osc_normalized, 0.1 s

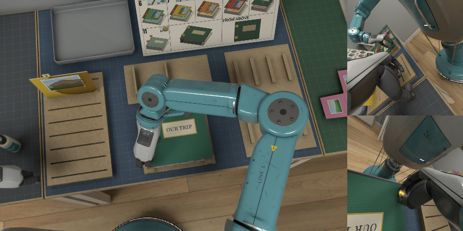R 385 -105 58, 0 0 -100, -87 49 0, 14, tips 13 32 124, 24 61 125, 6 60 125. L 345 227 94, 0 0 -100, -1 100 0, 23, tips 16 -20 106, 17 -73 107, 6 -44 74. Base. Camera 199 -143 979, 29 -4 -95, -14 -99 0

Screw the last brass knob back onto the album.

[0.000, -0.003, -0.001, 0.000, 0.000, -0.161, 1.00, 0.003, 0.013, -0.009, -0.003, -0.006, -0.003, 0.000, 0.000, 0.000, 0.000, 0.000, 0.000, 0.000, 0.000, 0.000, 0.52, 0.000, 0.000, 0.000, 0.000, 0.000, 0.000, 0.000, 0.000, 0.000, 0.000, 0.000, 0.000]
